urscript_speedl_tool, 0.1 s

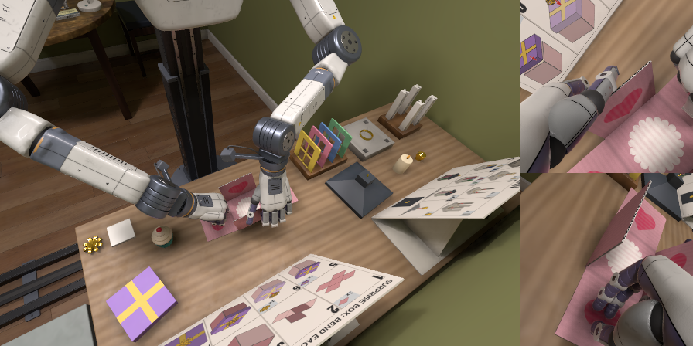R -82 670 338, 1 100 1, 92 -1 38, 9, tips 15 35 124, 24 59 125, 6 59 125, -10 40 66, -21 39 59. L 54 611 356, -8 94 33, -22 -34 91, 0, tips 64 -95 80, 23 -80 105, 4 -84 111, -14 -78 106, -32 -68 91. Camera 687, 6 80 60, 100 -8 0

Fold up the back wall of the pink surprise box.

speedl(in_tool([0.000, 0.000, 0.000, 0.00, 0.00, 0.00]), a=5) # right
rq_move(200) # right
set_thumb([0.000, 0.000, 0.000]) # right
set_index([0.000, 0.000, 0.000]) # right
set_middle([0.000, 0.000, 0.000]) # right
set_ring([0.000, 0.000, 0.000]) # right
set_little([0.000, 0.000, 0.000]) # right
speedl(in_tool([0.002, -0.006, 0.001, 0.00, 0.00, 0.00]), a=5) # left
rq_move(255) # left
set_thumb([0.000, 0.000, 0.000]) # left
set_index([0.000, 0.000, 0.000]) # left
set_middle([0.000, 0.000, 0.000]) # left
set_ring([0.000, 0.000, 0.000]) # left
set_little([0.000, 0.000, 0.000]) # left
